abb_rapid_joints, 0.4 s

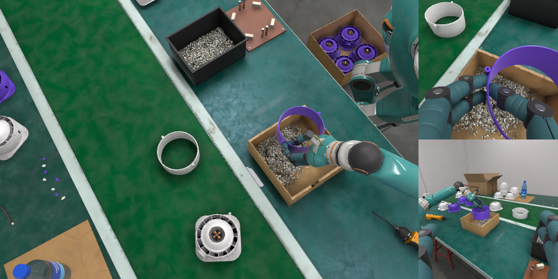R joints 57 52 22 139 113 -65 87, 353 -95 352, 13 99 -10, 99 -14 -1, 126, tips 0 -75 146, 12 74 147, -12 74 147. L joints -17 60 64 126 -85 68 -104, 382 476 142, 68 -25 -70, -34 -94 0, 0, tips 0 7 143, 12 -7 145, -12 -8 145. Torso joints 355. Camera 446 873 1146, 15 -34 -93, -97 -23 -7
T_ROB_R: MoveAbsJ [56.6,51.7,22.0,139.5,112.8,-65.4,87.0], vmax, fine, tool0;
T_ROB_R: g_MoveTo 126.1;
T_ROB_R: Set_thumb [0.0,-74.9,145.6];
T_ROB_R: Set_index [11.5,73.6,146.7];
T_ROB_R: Set_middle [-11.5,73.6,146.7];
T_ROB_L: MoveAbsJ [-17.3,59.6,64.3,126.0,-85.1,68.3,-104.0], vmax, fine, tool0;
T_ROB_L: g_MoveTo 0.0;
T_ROB_L: Set_thumb [0.0,6.6,142.9];
T_ROB_L: Set_index [11.5,-7.0,144.6];
T_ROB_L: Set_middle [-11.5,-7.6,144.8];
Set_torso [355.1];

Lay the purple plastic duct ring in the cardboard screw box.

T_ROB_L: MoveAbsJ [-18.2,57.8,65.6,125.9,-84.8,68.9,-105.1], vmax, fine, tool0;
T_ROB_L: Set_thumb [0.0,-6.7,136.1];
T_ROB_L: Set_index [11.5,3.0,140.2];
T_ROB_L: Set_middle [-11.5,4.6,139.6];
